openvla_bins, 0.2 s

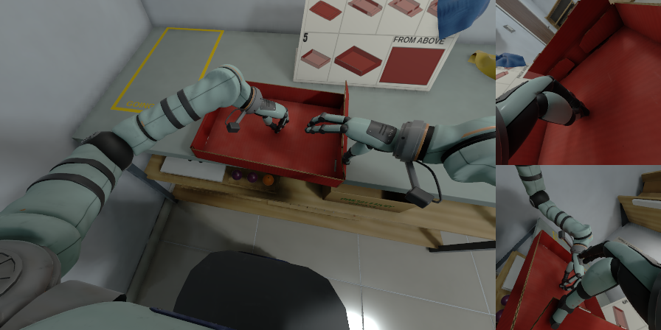R 162 -42 387, -37 16 91, -75 -64 -20, 81, tips 12 -18 97, 18 89 104, 3 89 105. L 85 -102 544, 23 43 87, -97 16 18, 0, tips 10 -41 102, 16 -36 103, 4 -42 105. Base. Head 12 48. Camera 1234, -5 -46 -89

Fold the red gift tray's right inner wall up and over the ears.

123 129 133 128 128 128 255 128 128 128 128 128 128 128 128 128 128 128 128 128 128 128 0 128 128 128 128 128 128 128 128 128 128 128 128 128 128
